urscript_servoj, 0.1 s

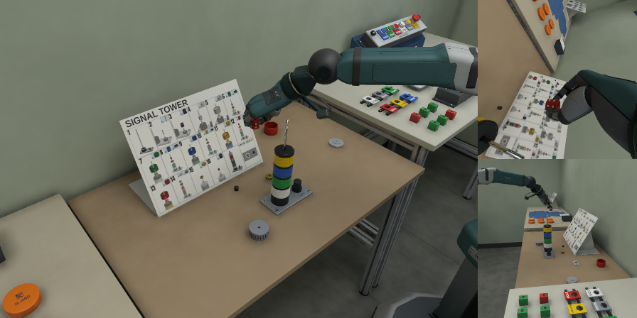R joints 42 24 74 33 -49, 559 -467 308, -4 -57 -82, 100 -8 0, 9, tips 16 30 124, 16 63 125, 7 45 63. Torso joints 480. Base. Camera 954 272 827, -34 -72 -61, -91 42 1
servoj([0.7302, 0.4184, 1.2880, 0.5756, -0.8538])
rq_move(232)
set_thumb([0.016, 0.030, 0.124])
set_index([0.016, 0.063, 0.125])
set_middle([0.007, 0.045, 0.063])
set_torso([0.480])
set_base([0.000, 0.000, 0.0000])

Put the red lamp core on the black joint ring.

servoj([0.7599, 0.3298, 1.3240, 0.6330, -0.8535])
rq_move(255)
set_thumb([0.016, 0.042, 0.120])
set_index([0.017, 0.050, 0.120])
set_middle([0.007, 0.044, 0.063])
set_base([0.000, 0.000, 0.0002])
